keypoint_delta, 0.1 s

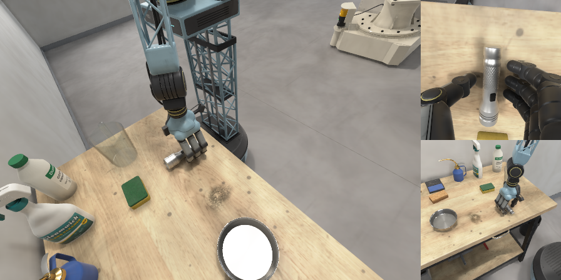R -156 554 440, -3 100 -3, 64 0 -77, 52, tips 0 -39 176, 30 36 178, 0 36 178, -30 36 178. Camera 581, -10 76 64, 99 13 0

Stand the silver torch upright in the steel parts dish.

R500500500509500489490500511t500509500i500491500m500491500r500491500
